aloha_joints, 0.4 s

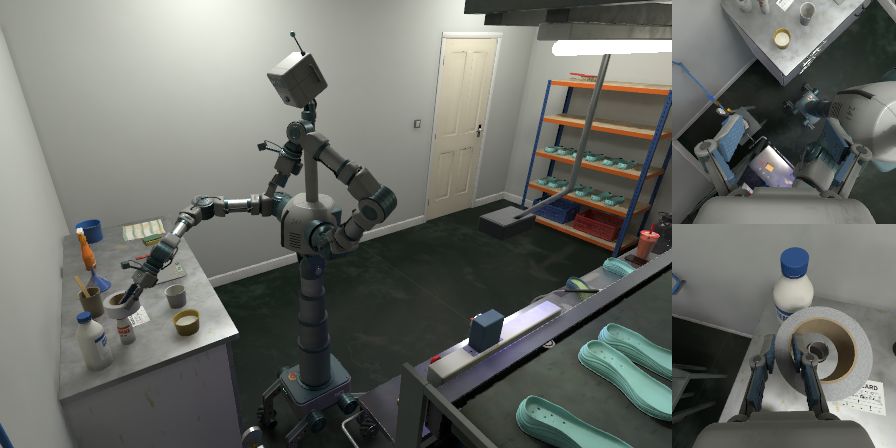R joints 96 24 -105 75 -121 40 54, 733 -73 1106, 73 24 -64, 31 -95 -2, 21. L joints 6 132 60 102 -28 97 10, 232 201 1529, 32 -29 -90, -71 -70 -3, 96. Torso joints 456. Base. Camera 693 1314 1972, -48 -77 -43, -85 53 0
[0.099, 2.298, 1.043, 1.779, -0.482, 1.700, 0.170, 1.00, 1.670, 0.422, -1.835, 1.316, -2.110, 0.691, 0.946, 0.22, 0.456, 0.000, 0.000, 0.000]

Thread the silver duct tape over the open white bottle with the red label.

[0.099, 2.298, 1.044, 1.779, -0.482, 1.701, 0.170, 1.00, 1.671, 0.426, -1.836, 1.322, -2.114, 0.692, 0.947, 0.01, 0.456, 0.000, 0.000, 0.000]
